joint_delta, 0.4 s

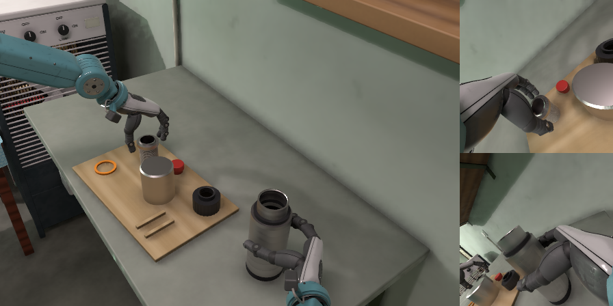R joints 44 9 -34 73 79 -28 31, 621 48 105, 1 98 -17, 100 -1 1, 84, tips 15 -2 125, 21 97 126, 4 96 126. L joints -55 128 31 75 108 -25 15, 613 446 80, 0 0 -100, -100 0 0, 66, tips 15 -6 125, 21 -87 126, 4 -88 125. Torso joints 291. Camera 217 -274 673, 54 58 -61, 75 -65 4

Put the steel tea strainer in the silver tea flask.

R500500500500500500500488t500507500i500495500m500492500 L500500500500500500500501t500500500i500500500m500500500
